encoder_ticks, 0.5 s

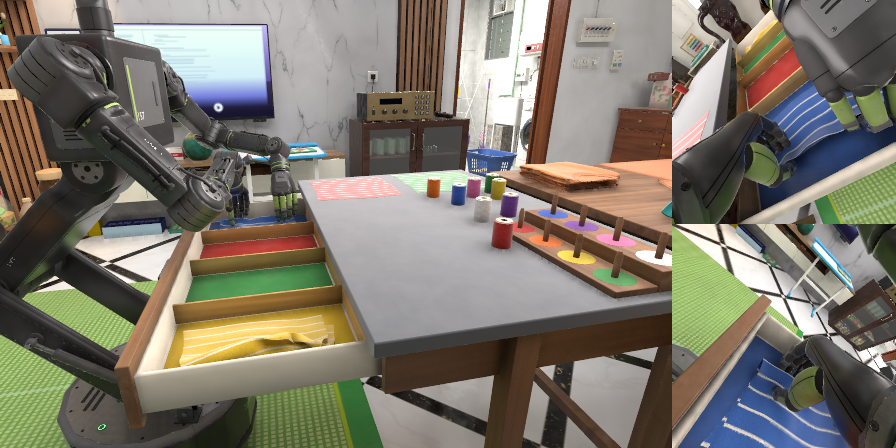R joints 39 -2 -86 97 44 -62 -7, 211 204 659, 0 0 -100, -15 99 0, 22, tips 15 28 124, 21 65 125, 4 65 126, -12 66 122, -28 68 109. L joints 14 56 -34 107 84 -62 -58, 357 229 661, 0 0 -100, -15 99 0, 22, tips 15 -29 124, 21 -65 125, 4 -66 126, -12 -65 122, -28 -68 109. Torso joints 310. Base. Camera 495 -945 1041, 3 94 -33, 100 -4 -2
2490,2031,1068,3146,2544,1343,1966,22,15,28,124,21,65,125,4,65,126,-12,66,122,-28,68,109,2206,2684,1660,3260,3001,1341,1393,22,15,-29,124,21,-65,125,4,-66,126,-12,-65,122,-28,-68,109,310,0,0,2048

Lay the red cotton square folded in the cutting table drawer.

2552,2020,1057,3184,2577,1322,2024,29,15,25,124,21,69,125,4,69,126,-12,69,122,-28,72,109,2229,2707,1675,3299,3020,1310,1433,29,15,-25,124,21,-69,125,4,-69,125,-12,-69,122,-28,-72,109,311,0,0,2048
